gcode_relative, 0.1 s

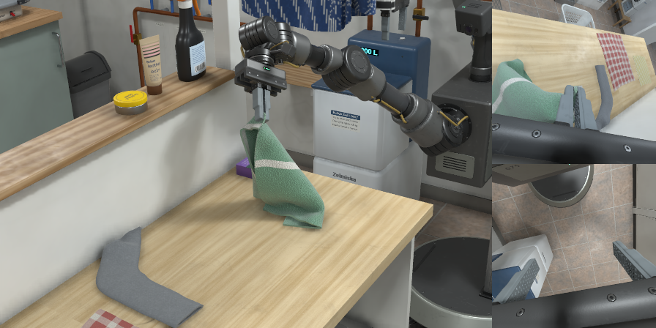R 313 51 207, 0 0 -100, 0 100 0, 110. L 245 885 247, -43 63 -65, 45 77 45, 5. Camera -604 2133 879, 52 -73 -44, -82 -57 -4

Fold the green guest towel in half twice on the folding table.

T2 G91 G1 X0.0 Y0.0 Z0.0 A0.0 B0.0 C0.0 S0.0
